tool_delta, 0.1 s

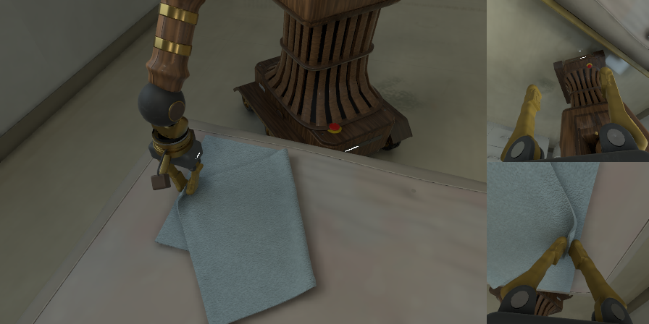R -144 521 396, 0 100 -1, -92 0 39, 6. L 455 196 636, 0 100 0, -91 0 -42, 100. Camera 567, -4 75 66, 100 5 0

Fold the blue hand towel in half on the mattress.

R448511499499499525501 L500500500500500500500
